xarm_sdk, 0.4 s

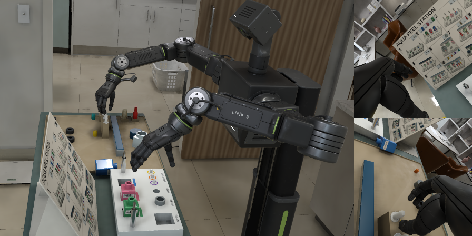R 502 -385 130, 0 1 -100, 65 76 1, 36, tips 13 15 105, 20 63 105, 5 63 105, -8 33 56, -18 33 50. L 453 343 290, 0 0 -100, -100 0 0, 81, tips 13 10 103, 18 -89 104, 3 -90 105, -11 -90 102, -24 -88 86. Base. Camera 675 1289 836, -25 -89 -39, -97 23 11
right.set_servo_cartesian([502.3, -385.4, 130.3, 179.6, -0.1, 139.3])
right.set_gripper_position(376)
right.move_thumb(12.7, 15.0, 104.7)
right.move_index(20.0, 63.3, 105.1)
right.move_middle(5.5, 63.2, 105.3)
right.move_ring(-8.0, 33.5, 55.7)
right.move_little(-17.9, 33.1, 50.1)
left.set_servo_cartesian([453.2, 342.8, 290.1, 179.9, 0.0, -90.0])
left.set_gripper_position(850)
left.move_thumb(12.6, 10.3, 103.3)
left.move_index(17.7, -89.0, 104.3)
left.move_middle(3.3, -89.5, 105.3)
left.move_ring(-10.6, -90.1, 102.1)
left.move_little(-23.7, -87.9, 85.7)
base.move(0.0, 0.0, 0.0)

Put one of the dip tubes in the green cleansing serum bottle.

right.set_servo_cartesian([502.1, -384.0, 125.8, 179.6, -0.1, 139.3])
right.set_gripper_position(373)
right.move_thumb(12.4, 15.4, 104.6)
right.move_index(20.0, 62.6, 105.1)
right.move_middle(5.5, 63.4, 105.3)
right.move_ring(-8.0, 33.5, 55.8)
right.move_little(-17.7, 32.8, 49.7)
left.set_servo_cartesian([453.1, 342.8, 290.1, 179.9, -0.1, -90.0])
base.move(-0.2, -0.1, 0.0)
